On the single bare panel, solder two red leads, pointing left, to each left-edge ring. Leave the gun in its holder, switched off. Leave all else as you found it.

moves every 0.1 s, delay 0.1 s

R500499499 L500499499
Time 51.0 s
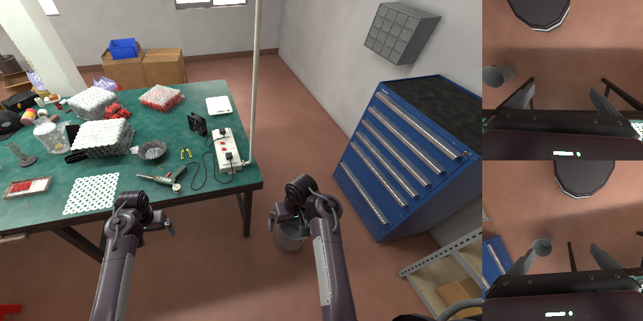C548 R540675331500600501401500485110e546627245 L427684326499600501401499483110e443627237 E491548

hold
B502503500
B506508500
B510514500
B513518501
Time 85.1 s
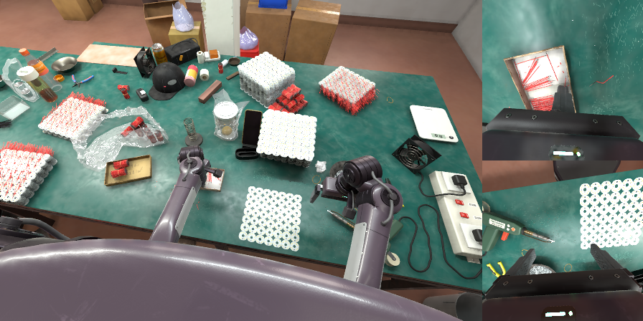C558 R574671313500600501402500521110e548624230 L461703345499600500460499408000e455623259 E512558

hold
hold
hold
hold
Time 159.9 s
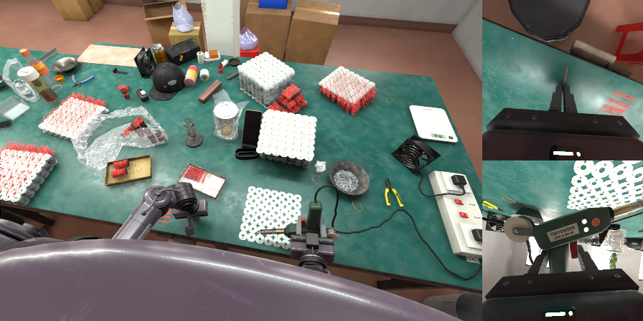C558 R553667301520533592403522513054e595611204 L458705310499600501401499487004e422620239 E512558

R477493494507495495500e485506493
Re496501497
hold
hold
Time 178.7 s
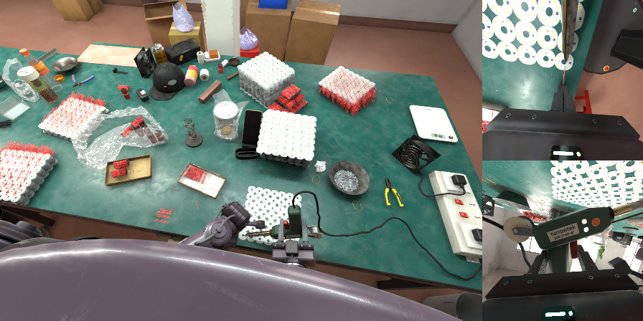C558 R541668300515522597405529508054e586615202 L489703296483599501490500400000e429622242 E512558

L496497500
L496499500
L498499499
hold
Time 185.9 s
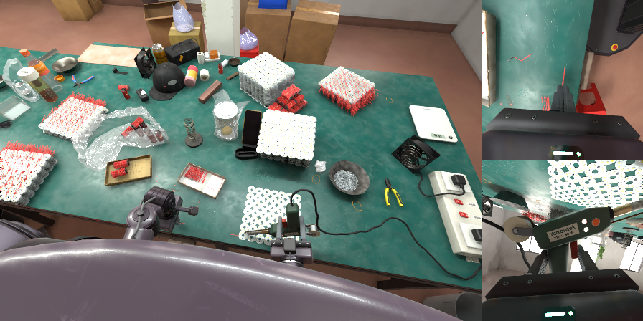C558 R540669302514522597405529508054e584616204 L445700306494600501482500402000e437619220 E512558

L552498493501503504500
L551498492501504504500
L550497492501504503500
L551497491501503503500
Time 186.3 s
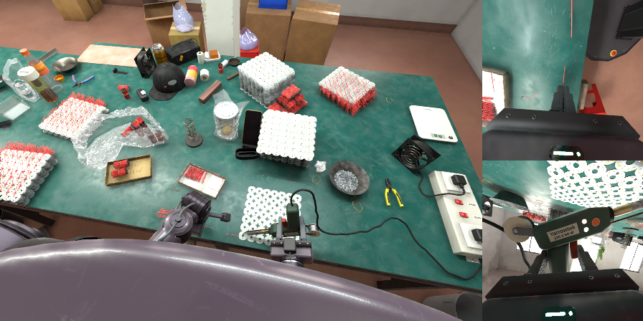C558 R540669302515522597405530508054e585616204 L467699303488599503478500403000e425619229 E512558

L550498491501503503500
L536501494500502502500
L521504497
L510505498
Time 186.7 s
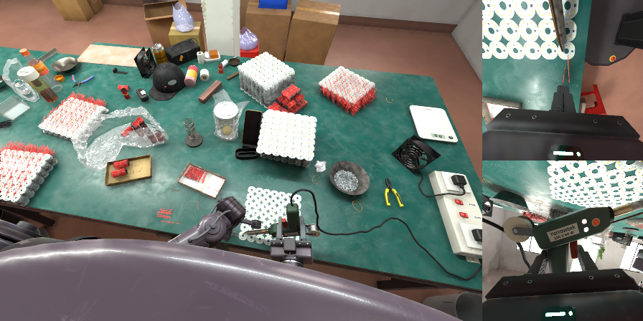C558 R540669302515522596405529508054e584616203 L487699300483598504474500403000e427622243 E512558

L504505498
L500504499
L499502500
hold
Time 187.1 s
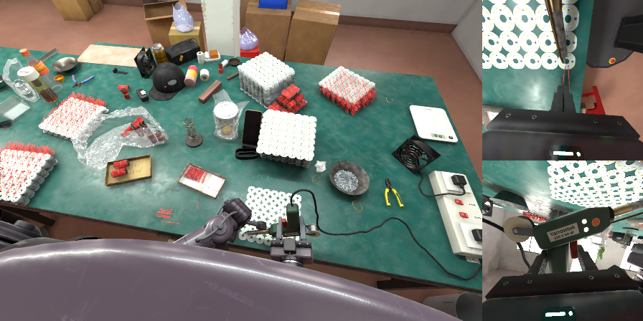C558 R540669302515522597405529508054e584616203 L490701300483599504474500403000e429622244 E512558

hold
L500500499
hold
hold
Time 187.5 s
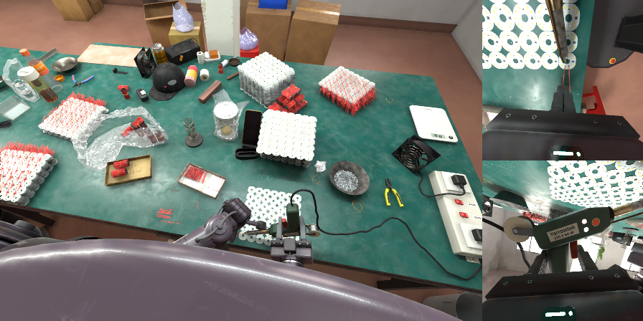C558 R540669302515522597405529508054e584616203 L490702300484599504474500403000e429622244 E512558

R499499499 L499500499
R496499500 L499501499
R494500500 L498503498500501500500
R495501500 L499503498
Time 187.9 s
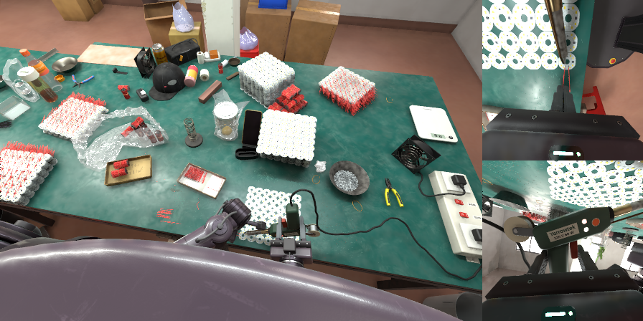C558 R539669302515522597405529508054e584616203 L490702300484599504474500403000e429622244 E512558

R498501499 L499502499e497500503
R499502499 Le497500503
R499503500
hold
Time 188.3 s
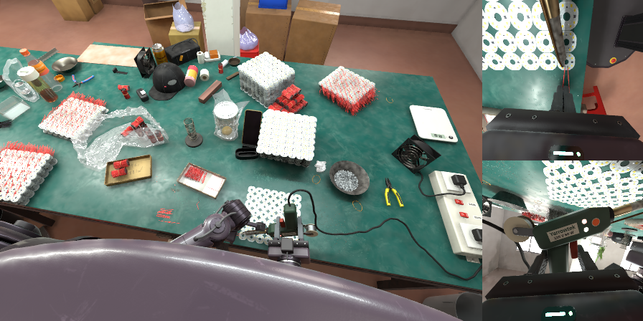C558 R538670302515522597405529508054e583617204 L490703299484599504473500404000e428622245 E512558

R500500499
hold
hold
R500499499
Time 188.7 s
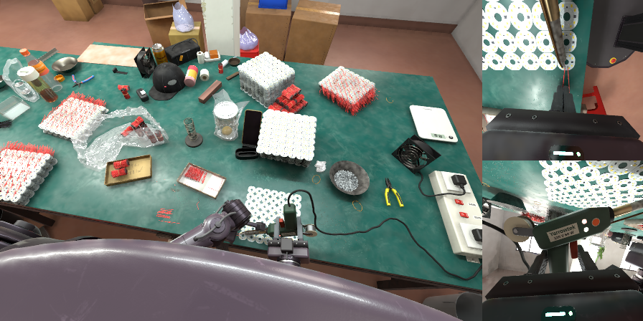C558 R538671302514522597404529508054e582617204 L490703299484599504473500404000e428622245 E512558

hold
hold
hold
hold
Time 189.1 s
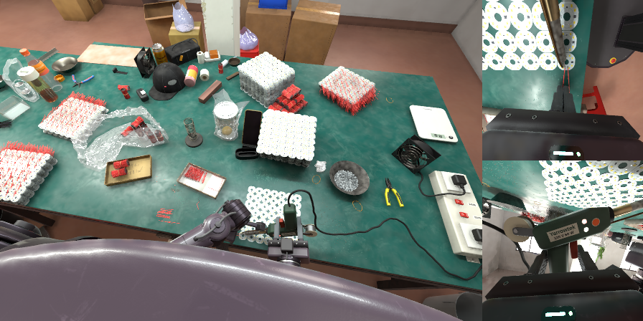C558 R538671302514522597404529508054e582617204 L490703299484599504473500404000e428622245 E512558

hold
R501496499
R503493499 L500500499
R505492498
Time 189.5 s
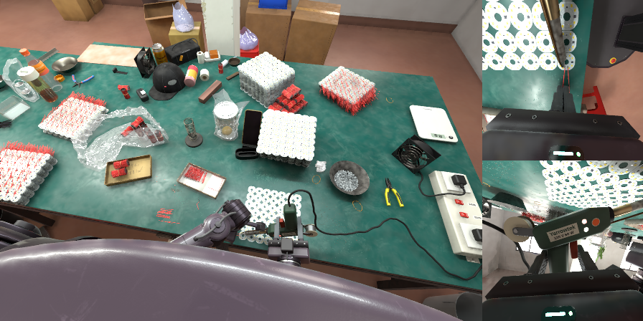C558 R539670302515522596405529508054e583617204 L490703299484599504473500404000e429622245 E512558

R507493498 L499501499
R505495499
hold
hold
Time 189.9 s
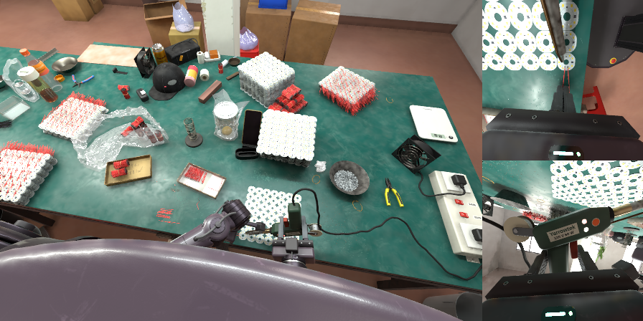C558 R541668302514522597405529508054e586615203 L489703299484599504473500404000e428622245 E512558

hold
hold
L499498500
L499496500
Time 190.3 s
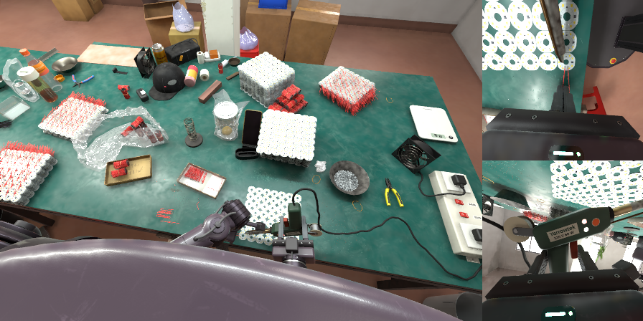C558 R541668302515522597405530508054e586615203 L490703299484599504473500404000e428622245 E512558

L498496500
L497497501
hold
L499499499
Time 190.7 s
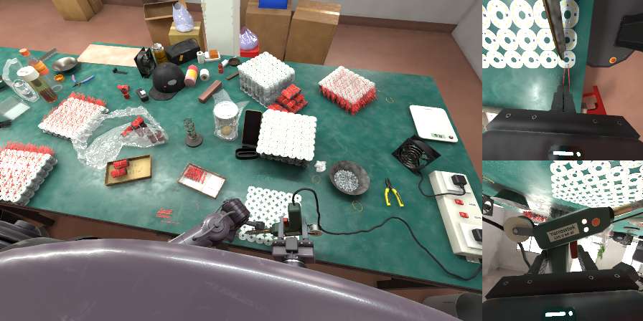C558 R541668302515522597405529508054e586615203 L489702300484599504473500404000e428622244 E512558

hold
hold
hold
R498500499 L501500500
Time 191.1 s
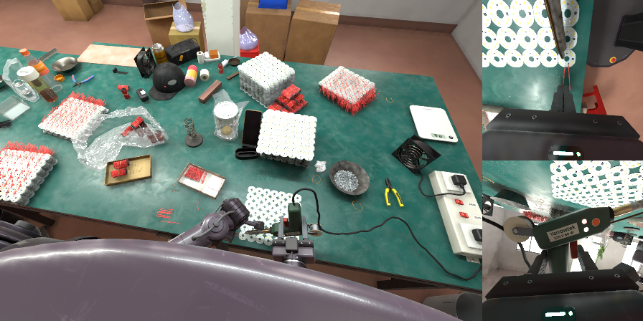C558 R541668302515522597405529508054e586615203 L489702300484599504473500404000e428622244 E512558

R497501499
R496502500 L502499500
R497502500 L502498499
R498500499
